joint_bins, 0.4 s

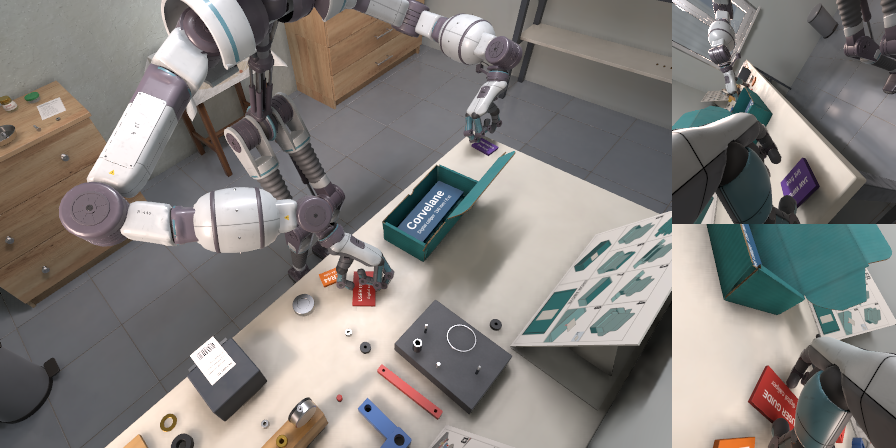R joints 57 70 -67 123 21 -53 28, 598 -325 9, 23 -35 -91, 83 56 0, 29, tips 24 24 137, 24 92 137, 9 54 86. L joints 26 57 -13 108 92 -69 -93, 587 343 40, 41 -9 -91, 21 98 0, 31, tips 24 -22 136, 24 -94 137, 8 -54 93. Torso joints 511. Base. Camera 946 -709 907, -47 44 -77, 76 64 -10

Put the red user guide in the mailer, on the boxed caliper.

131 131 131 136 134 121 127 29 128 128 128 128 128 128 128 128 124 128 128 128 128 128 128 128 68 128 128 128 128 128 128 128 128 128 128 128 128 128
